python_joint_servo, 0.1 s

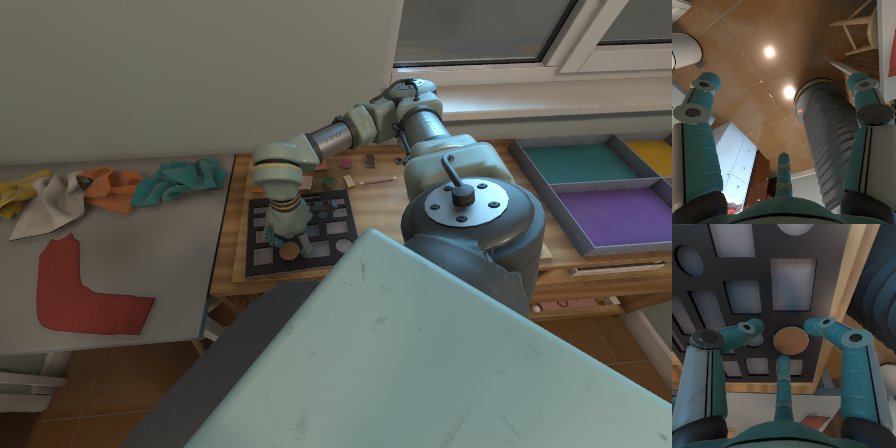R joints 64 59 -82 134 -144 107 114, 340 -256 56, 0 0 -100, -27 96 0, 53, tips 0 -34 146, 30 17 147, -30 17 146. L joints 131 70 -111 86 -131 138 -83, 426 512 342, -1 0 -100, 70 -71 0, 142, tips 0 82 147, 71 -41 147, -71 -41 147. Torso joints 355. Base. Head -53 55. Camera 69 -56 598, 34 -45 -82, -80 -60 0
right.servo_j([1.114, 1.037, -1.426, 2.337, -2.509, 1.875, 1.984])
right.gripper.move(0.053)
right.move_thumb(0.000, -0.034, 0.146)
right.move_index(0.030, 0.017, 0.147)
right.move_middle(-0.030, 0.017, 0.146)
left.servo_j([2.280, 1.223, -1.944, 1.497, -2.279, 2.416, -1.450])
left.gripper.move(0.142)
left.move_thumb(0.000, 0.082, 0.147)
left.move_index(0.071, -0.041, 0.147)
left.move_middle(-0.071, -0.041, 0.147)
torso.move(0.355)
base.move(0.000, 0.000, 0.000)
head.move(-0.922, 0.965)

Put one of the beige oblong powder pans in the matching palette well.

right.servo_j([1.084, 1.259, -1.393, 2.351, -2.424, 1.769, 1.842])
right.gripper.move(0.055)
right.move_thumb(0.000, -0.035, 0.146)
right.move_index(0.031, 0.018, 0.147)
right.move_middle(-0.031, 0.017, 0.146)
left.servo_j([2.281, 1.224, -1.944, 1.499, -2.279, 2.417, -1.450])
base.move(0.000, 0.000, 0.001)
